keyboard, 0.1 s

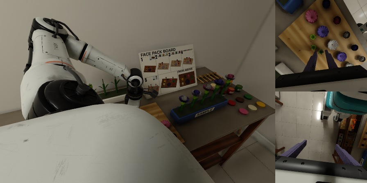R 305 230 -149, 0 100 0, -36 0 93, 128. L -11 548 444, 0 100 0, -13 0 -99, 36. Base. Head 69 39. Camera 603, 0 63 78, 100 0 0

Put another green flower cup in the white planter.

L> f6
